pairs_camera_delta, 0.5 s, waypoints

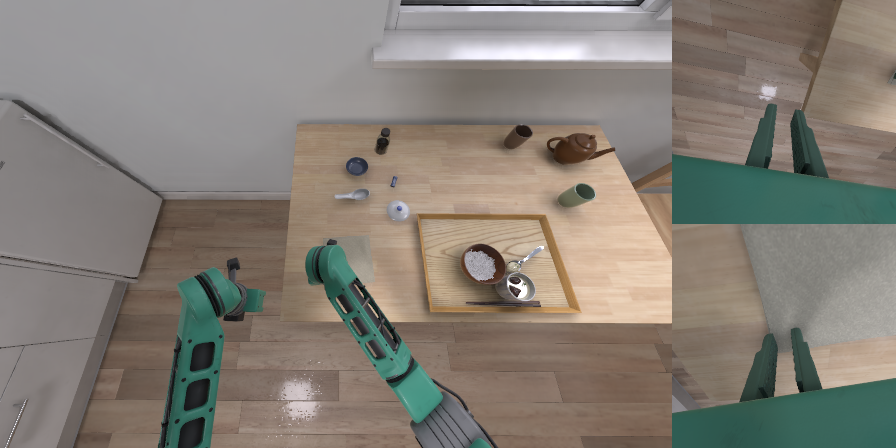R -21 177 724, 0 36 93, 99 -13 5, 19. L -224 213 615, 0 36 93, 100 5 -2, 20. Base. Head 0 69. Camera 742, 0 -36 -93

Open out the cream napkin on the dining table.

R: position x=+0 y=+3 z=+6 rotation rx=+0.0 ry=+0.2 rz=-0.1 grip=-8 | L: position x=+0 y=+0 z=+0 | base forward=+0 left=+0 turn_left=+0.0
